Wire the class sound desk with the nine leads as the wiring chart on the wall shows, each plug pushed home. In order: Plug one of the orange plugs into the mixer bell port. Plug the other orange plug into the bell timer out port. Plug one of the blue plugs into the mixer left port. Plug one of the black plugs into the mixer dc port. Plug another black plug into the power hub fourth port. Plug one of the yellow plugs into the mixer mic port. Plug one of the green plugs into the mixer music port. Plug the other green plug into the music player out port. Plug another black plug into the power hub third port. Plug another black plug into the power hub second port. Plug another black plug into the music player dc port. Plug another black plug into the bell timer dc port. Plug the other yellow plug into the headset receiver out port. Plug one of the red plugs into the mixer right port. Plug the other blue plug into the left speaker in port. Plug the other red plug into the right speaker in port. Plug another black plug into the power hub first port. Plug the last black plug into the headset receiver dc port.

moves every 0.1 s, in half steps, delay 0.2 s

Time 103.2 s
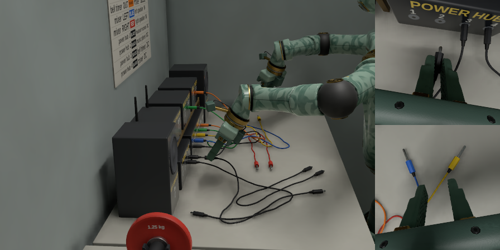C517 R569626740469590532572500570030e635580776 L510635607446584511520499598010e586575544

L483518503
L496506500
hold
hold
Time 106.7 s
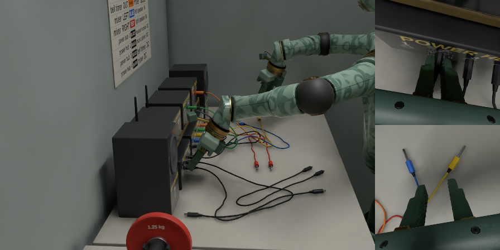C517 R569626740469590531572500570030e636580776 L497642609444582508514500599024e575576554

L505494498
L517480497
L531462495500504500500
L550450489501520498500
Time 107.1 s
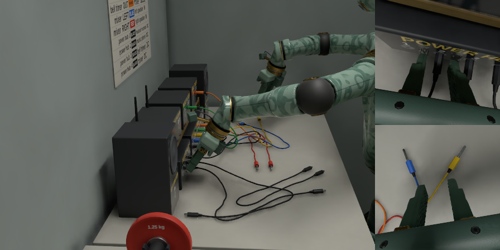C517 R569626740469590531572500570030e635580776 L498641609443582508514501599030e575576553

L563446485501538498500
L564462483499552497500
L557480484497560496500
L555490485498564495500
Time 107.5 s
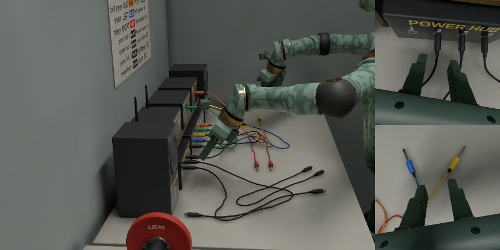C517 R569626740469590531572500570030e635580776 L509631607446582519534500594030e585575544

L555492485500566496500
L555494483499564497500
L555496483496564498500
L556498481496564498500e524508492
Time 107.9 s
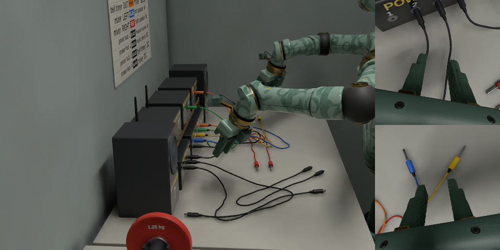C517 R569626740469590531572500570030e636580776 L521629603463584540574500568030e597576537

L557498479497566496500e519508494
L558498477497566496500e513506497
L558498477498566499500e507502499
L559500476498566499500e504502502
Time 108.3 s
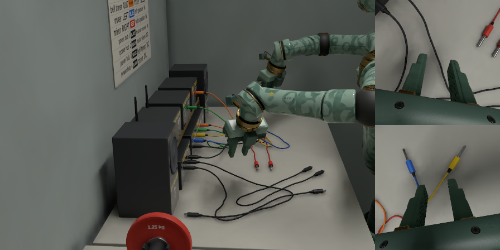C517 R569626740469590531572500570030e635580776 L534628599486585550597500526030e603578534

L557500475496564498500e500502500
L555500474496564500500
L556500472496566500500
L556502472496564500500
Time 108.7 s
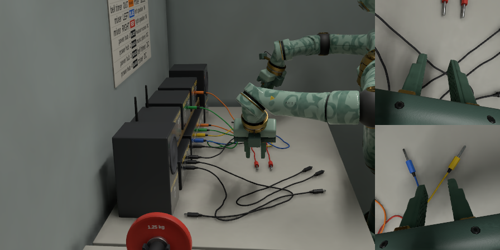C517 R569626740469590531572500570030e635580776 L546628593511587549598501478030e605578534

L554504471497564501500
L552506472497564501500
L553510470497566501500
L552512468497566501500e504504497
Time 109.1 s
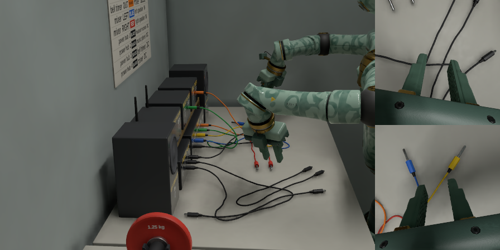C517 R569626740469590531572500570030e635580776 L558629587530588537576501435030e605578534

L553516466496564503500e509506496
L557528466496560503500e522510491
L562538466499552502500e529510490
L550540471500534500500e532512489
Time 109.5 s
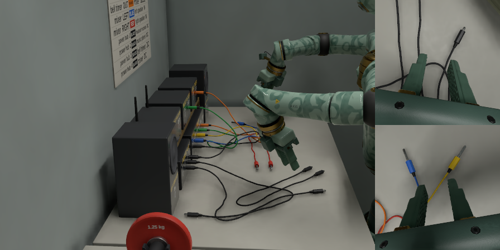C517 R569626740469590531572500570030e635580776 L569633580541590517537500407030e607579533

L536536482500514500500
L518520491
hold
L502500501
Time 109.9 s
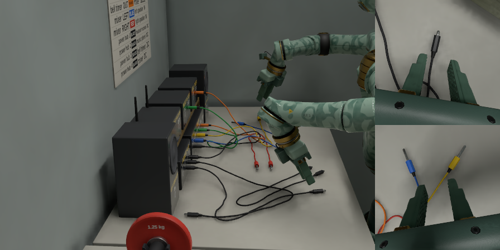C517 R569626740469590531572500570030e635580776 L579641575544590508517500401030e614581531

hold
L502500501
L511508505500502500500
L520520510
L523528512500502500500
L523532512500502500500
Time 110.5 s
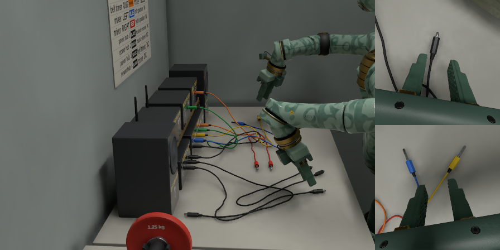C517 R569626740469590531572500570030e635580776 L580642576544590507517500401030e615581531

L519530507500502500500
L512522504
L506514501e505510503
L502504501500500500470
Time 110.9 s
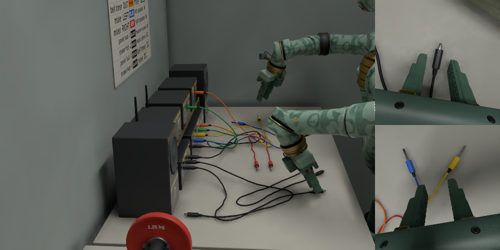C517 R569626740469590531572500570030e635580776 L585649578544589507515500401030e616582531

hold
hold
hold
L500496500
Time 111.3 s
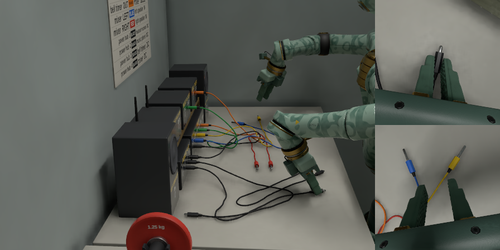C517 R569626740469590531572500570030e635580776 L585651578544589507515500401011e616583531

L497476501
L491454504499496502500
L480432517500480500500
L469420531501464498500
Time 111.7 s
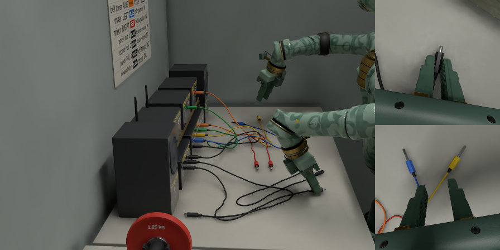C517 R569626740469590531572500570030e635580776 L585648578544590507515500401011e616583531

L461430548501450498500
L457448559501440498500e472496506
L455460563501438498500e474500507
L454464562502436501500e477498506
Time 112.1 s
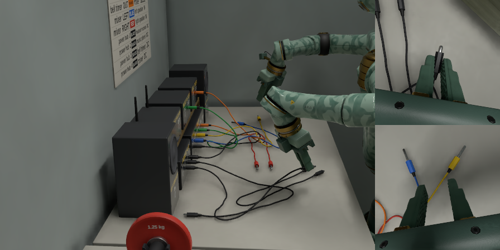C517 R569626740469590532572500570030e635580776 L578633585540590517539500408011e613579531

L455468560502434501500
L455474560502436501500
L453480559503436499500
L450484560502434501500
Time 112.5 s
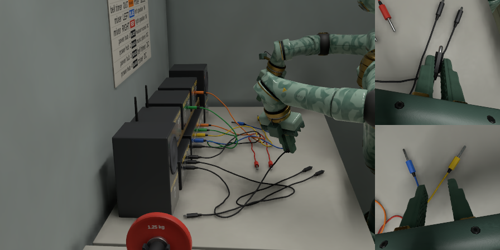C517 R569626740469590532572500570030e635580776 L568625598528590534578500437011e608578533

L451486558502436501500
L451484558502436501500
L451484558502434501500
L450486556501434503500
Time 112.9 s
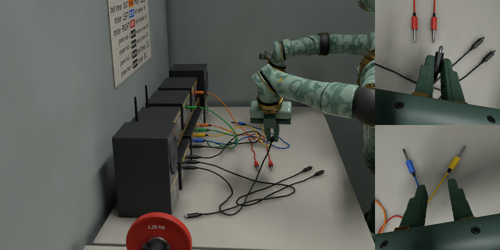C517 R569626740469590532572500570030e635580776 L558622611509589544598499480011e602577535

L451486554501436503500
L451486554501436503500
L451484554501434503500
L451482554502434501500e434476548
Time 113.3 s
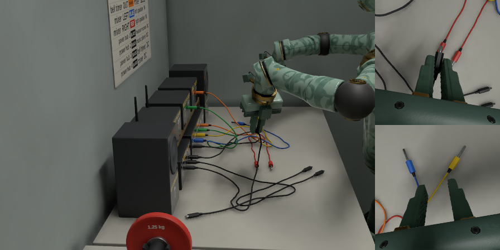C517 R569626740469590532572500570030e635580776 L547619623487589544596500529011e593574539

L452482552501436503500
L453480550499436502500
L453480550499436502500
L451478549501436503500
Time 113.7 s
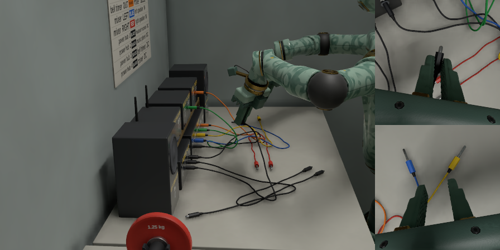C517 R569626740469590532572500570030e635580776 L536615635468589532570500571011e579570550

L446480549501438503500
L439488546499442502500
L423500533499464502500
L412510519e480502544
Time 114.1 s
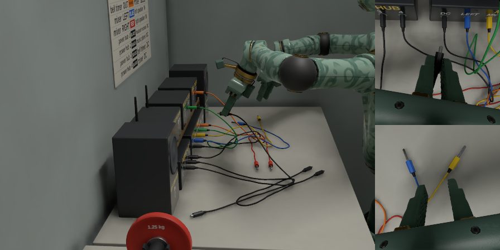C517 R569626740469590532572500570030e635580776 L525611646456589514529500596011e566563568

L422512508
L446506505
L472500502
L491500500
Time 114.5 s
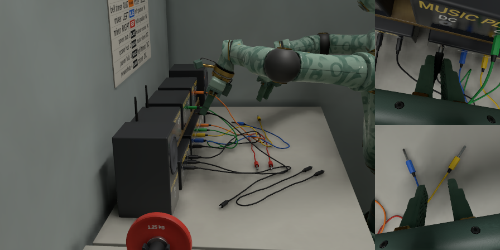C517 R569626740469590532572500570030e635580776 L507613651455589506514500599011e560562581

hold
hold
hold
L496500500500500504500
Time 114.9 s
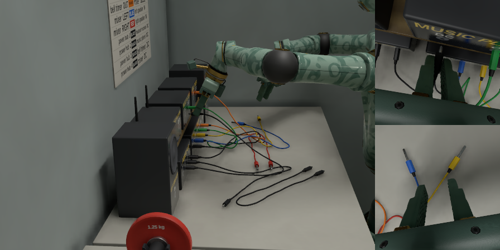C517 R569626740469590531572500570030e635580776 L504613652454588506514500599011e559562583

L491500500501500507500
L491500500502500505500
L491500500
L490500502
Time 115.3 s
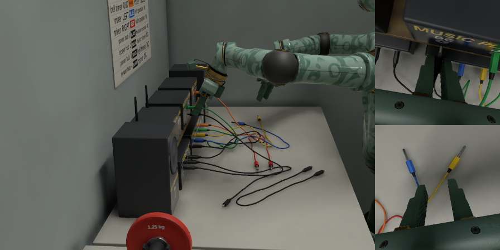C517 R569626740469590531572500570030e635580776 L502613652451587507514500599011e559563582

L490498502
L490498502
L488498501
L487500503
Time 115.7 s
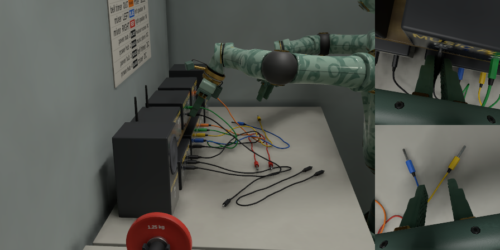C517 R569626740469590531572500570030e635580776 L500614652451587507514500599011e559563583

L486500502
L483500503
L483500503
hold
